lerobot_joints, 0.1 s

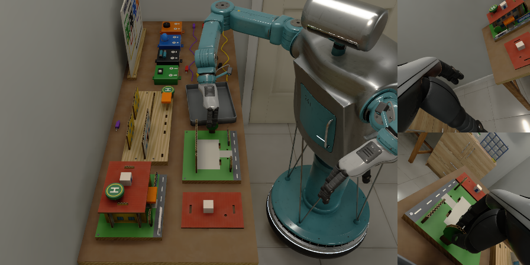R joints 107 61 -94 120 98 -43 -17, 499 -142 70, 4 11 -99, 33 94 12, 7, tips 15 34 124, 20 56 125, 4 56 126. L joints 51 92 16 125 98 -99 35, 412 390 292, 0 0 -100, -100 0 0, 96, tips 15 12 123, 21 -106 124, 4 -106 125. Torso joints 131. Base. Camera 915 749 981, -27 -66 -70, -92 38 -1
{"right_j1.pos": 106.9, "right_j2.pos": 60.6, "right_j3.pos": -93.8, "right_j4.pos": 119.6, "right_j5.pos": 98.5, "right_j6.pos": -43.4, "right_j7.pos": -16.5, "right_grip.pos": 7, "right_thumb_x.pos": 14.9, "right_thumb_y.pos": 34.1, "right_thumb_z.pos": 124.1, "right_index_x.pos": 20.1, "right_index_y.pos": 56.4, "right_index_z.pos": 125.4, "right_middle_x.pos": 3.6, "right_middle_y.pos": 55.9, "right_middle_z.pos": 125.7, "left_j1.pos": 51.2, "left_j2.pos": 91.9, "left_j3.pos": 15.6, "left_j4.pos": 124.5, "left_j5.pos": 98.3, "left_j6.pos": -98.7, "left_j7.pos": 35.5, "left_grip.pos": 100, "left_thumb_x.pos": 15.2, "left_thumb_y.pos": 12.0, "left_thumb_z.pos": 123.1, "left_index_x.pos": 21.2, "left_index_y.pos": -105.6, "left_index_z.pos": 124.2, "left_middle_x.pos": 4.1, "left_middle_y.pos": -106.2, "left_middle_z.pos": 125.3, "t1.pos": 130.8, "forward.pos": 0.0, "left.pos": 0.0, "turn_left.pos": 0.0}

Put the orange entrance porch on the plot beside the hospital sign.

{"right_j1.pos": 107.8, "right_j2.pos": 60.7, "right_j3.pos": -93.1, "right_j4.pos": 119.7, "right_j5.pos": 99.3, "right_j6.pos": -44.5, "right_j7.pos": -16.2, "right_grip.pos": 17, "right_thumb_x.pos": 14.9, "right_thumb_y.pos": 28.1, "right_thumb_z.pos": 124.1, "right_index_x.pos": 20.1, "right_index_y.pos": 63.4, "right_index_z.pos": 125.4, "right_middle_x.pos": 3.6, "right_middle_y.pos": 64.9, "right_middle_z.pos": 125.7, "left_j1.pos": 51.2, "left_j2.pos": 91.8, "left_j3.pos": 15.6, "left_j4.pos": 124.5, "left_j5.pos": 98.3, "left_j6.pos": -98.8, "left_j7.pos": 35.5, "left_grip.pos": 100, "left_thumb_x.pos": 15.1, "left_thumb_y.pos": 12.0, "left_thumb_z.pos": 123.1, "left_index_x.pos": 21.2, "left_index_y.pos": -105.7, "left_index_z.pos": 124.2, "left_middle_x.pos": 4.1, "left_middle_y.pos": -106.2, "left_middle_z.pos": 125.3, "t1.pos": 130.8, "forward.pos": 0.0, "left.pos": -0.1, "turn_left.pos": 0.0}
